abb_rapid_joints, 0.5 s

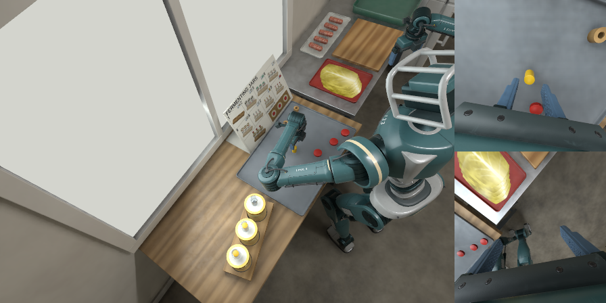R joints 100 73 -81 115 -79 105 -127, 379 -335 285, 0 0 -100, -17 -99 0, 110. L joints 60 59 -75 119 -108 88 83, 381 241 80, 0 0 -100, 43 -90 0, 43. Torso joints 394. Base. Camera -214 710 1400, 49 -11 -87, -49 -86 -16
T_ROB_R: MoveAbsJ [99.8,73.3,-81.0,115.3,-79.3,105.2,-126.6], vmax, fine, tool0;
T_ROB_R: g_MoveTo 110.0;
T_ROB_L: MoveAbsJ [60.0,58.9,-74.7,118.6,-108.4,87.9,83.4], vmax, fine, tool0;
T_ROB_L: g_MoveTo 43.5;
Set_torso [394.2];
Set_base [0.0,0.0,0.0];

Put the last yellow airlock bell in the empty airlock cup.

T_ROB_L: MoveAbsJ [57.2,58.3,-76.1,116.8,-111.5,84.9,82.8], vmax, fine, tool0;
